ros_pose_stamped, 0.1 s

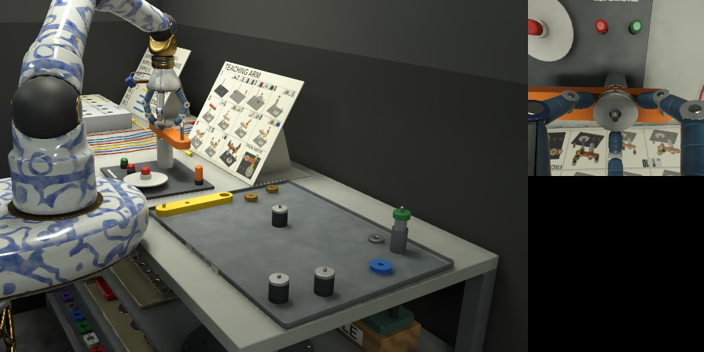R 420 447 135, -1 0 -100, 48 88 -1, 57, tips 0 -37 142, 31 18 141, -31 17 141. Base. Camera -82 -987 499, 47 82 -32, 87 -49 3
pose: {position: {x: 0.4200, y: 0.4473, z: 0.1352}, orientation: {x: -0.249, y: -0.969, z: 0.001, w: 0.005}}
gripper: {position: 0.0568}
thumb: {thumb_x: 0.0000, thumb_y: -0.0373, thumb_z: 0.1416}
index: {index_x: 0.0314, index_y: 0.0179, index_z: 0.1414}
middle: {middle_x: -0.0314, middle_y: 0.0171, middle_z: 0.1410}
base: {forward: 0.0000, left: 0.0000, turn_left: 0.000}

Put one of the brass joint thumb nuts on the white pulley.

pose: {position: {x: 0.4201, y: 0.4475, z: 0.1399}, orientation: {x: -0.249, y: -0.969, z: 0.001, w: 0.005}}
gripper: {position: 0.0609}
thumb: {thumb_x: 0.0000, thumb_y: -0.0388, thumb_z: 0.1428}
index: {index_x: 0.0333, index_y: 0.0189, index_z: 0.1418}
middle: {middle_x: -0.0333, middle_y: 0.0191, middle_z: 0.1414}
base: {forward: 0.0002, left: 0.0002, turn_left: 0.000}
